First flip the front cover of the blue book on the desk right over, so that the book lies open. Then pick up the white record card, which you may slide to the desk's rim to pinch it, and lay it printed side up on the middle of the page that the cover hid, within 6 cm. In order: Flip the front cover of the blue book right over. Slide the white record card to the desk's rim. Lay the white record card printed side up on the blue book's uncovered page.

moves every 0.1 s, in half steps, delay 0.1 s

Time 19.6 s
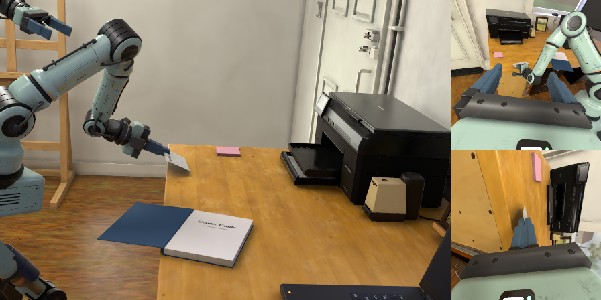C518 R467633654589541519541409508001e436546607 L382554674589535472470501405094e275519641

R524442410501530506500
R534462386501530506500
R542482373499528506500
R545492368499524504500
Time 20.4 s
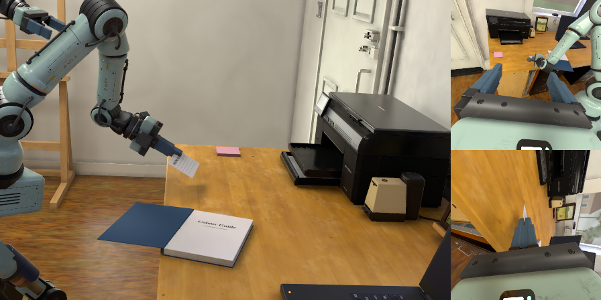C518 R480625614588547492546411494001e431531584 L382553674589535472470501405094e275519641

R545500368501522504500
R545500366501522504500
R545500366499522504500
R545498368499522504500
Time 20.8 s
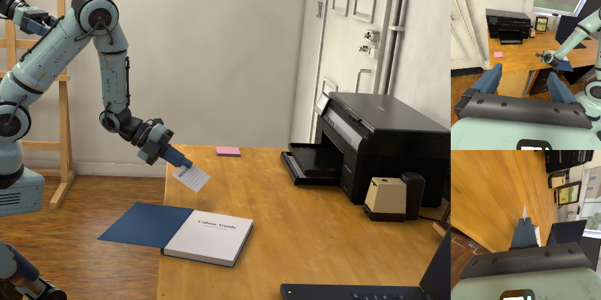C518 R488625591585549481547413488001e428527575 L382553674589535472470501405094e275519641

R545498368501522504500
R543498368501522504500
R543500366501522504500
R543498368501522504500
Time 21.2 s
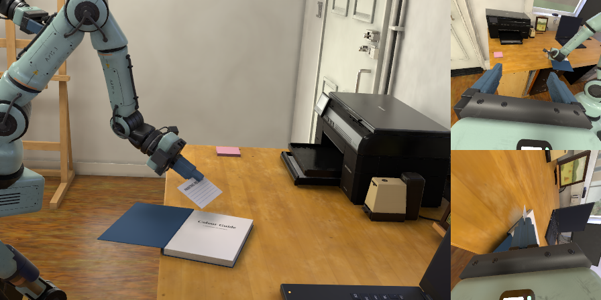C518 R496625568581551470547414481001e426526569 L382553674589535472470501405094e275519641

R544500370501522504500
R541504377501520504500
R535518400500516502500
R526532430500510502500e534528484
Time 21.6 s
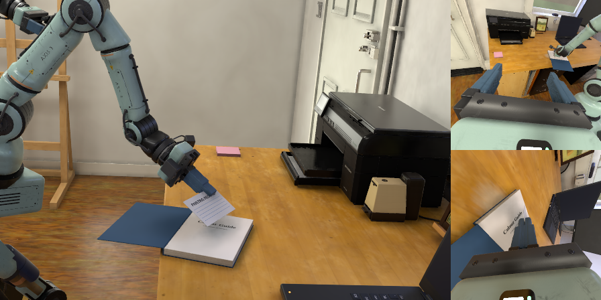C518 R503626547576552461546415475001e427527566 L382553674589535472470501405094e275519641

R518540462e534532488
R511536482
R505524495
R502510500
